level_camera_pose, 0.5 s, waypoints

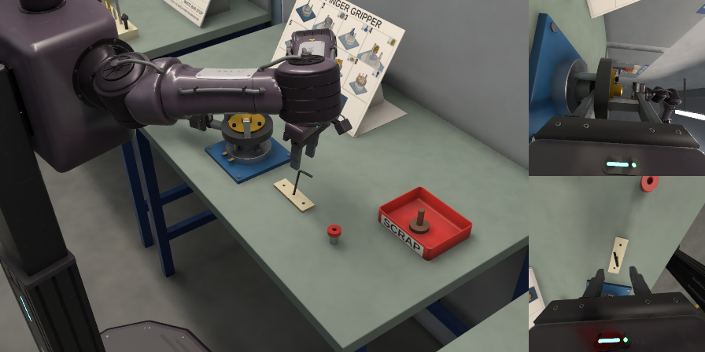R 48 835 1096, -12 99 10, -63 0 -78, 45. L -118 852 1302, 89 0 -46, 0 -100 0, 68. Base. Camera 963, -3 63 78, 100 4 0
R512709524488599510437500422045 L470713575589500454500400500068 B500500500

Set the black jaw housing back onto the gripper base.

L470714575589500454500400500028
